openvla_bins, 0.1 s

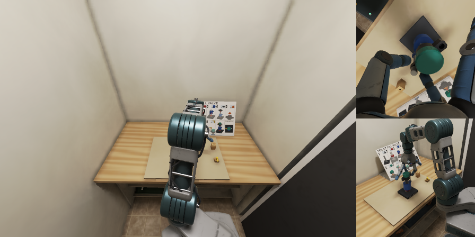R 88 152 758, 0 79 62, -1 -62 79, 32, tips 0 -25 157, 123 0 139, 0 25 158, -124 0 138. Base. Camera 755, 0 -80 -60

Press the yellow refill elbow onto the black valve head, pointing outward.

130 120 122 128 128 128 51 128 128 128 128 128 128 128 128 128 128 128 128 128 128 128
